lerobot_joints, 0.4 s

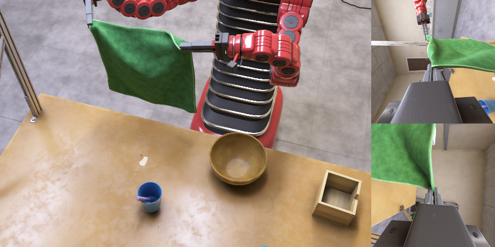R joints 84 22 -19 23 67 -36 -109, 565 -438 429, 89 42 -18, 19 1 98, 3. L joints 0 22 3 24 85 -32 -100, 585 -121 432, 14 -98 -16, -15 13 -98, 3. Torso joints 546. Camera 1541 177 1409, -56 -17 -81, -29 96 0
{"right_j1.pos": 84.1, "right_j2.pos": 21.8, "right_j3.pos": -18.6, "right_j4.pos": 22.9, "right_j5.pos": 66.6, "right_j6.pos": -35.9, "right_j7.pos": -108.9, "right_grip.pos": 3, "left_j1.pos": 0.1, "left_j2.pos": 22.2, "left_j3.pos": 3.0, "left_j4.pos": 23.9, "left_j5.pos": 85.4, "left_j6.pos": -31.8, "left_j7.pos": -100.1, "left_grip.pos": 3, "t1.pos": 545.6}

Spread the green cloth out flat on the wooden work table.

{"right_j1.pos": 85.5, "right_j2.pos": 20.0, "right_j3.pos": -13.8, "right_j4.pos": 23.8, "right_j5.pos": 70.9, "right_j6.pos": -35.4, "right_j7.pos": -130.6, "right_grip.pos": 0, "left_j1.pos": -4.1, "left_j2.pos": 20.1, "left_j3.pos": 0.9, "left_j4.pos": 24.9, "left_j5.pos": 83.7, "left_j6.pos": -31.8, "left_j7.pos": -120.9, "left_grip.pos": 0, "t1.pos": 545.6}
